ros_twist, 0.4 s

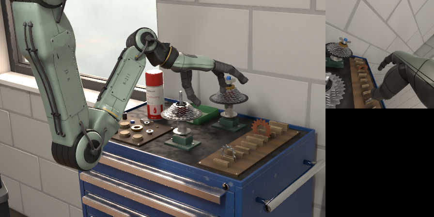R 571 128 187, 32 -7 -94, 91 -26 33, 94, tips 19 17 149, 27 100 150, 5 161 140, -20 161 128. Base. Camera -190 -1109 656, 42 85 -33, 89 -46 -5

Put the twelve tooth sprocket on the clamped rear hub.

twist: {linear: {x: 0.010, y: -0.057, z: -0.036}, angular: {x: 0.39, y: -0.03, z: -0.48}}
gripper: {position: 0.094}
thumb: {thumb_x: 0.000, thumb_y: 0.000, thumb_z: 0.000}
index: {index_x: 0.000, index_y: 0.000, index_z: 0.000}
middle: {middle_x: 0.000, middle_y: 0.000, middle_z: 0.000}
ring: {ring_x: 0.000, ring_y: 0.000, ring_z: 0.000}
cmd_vel: {linear: {x: 0.000, y: 0.000}, angular: {z: 0.000}}
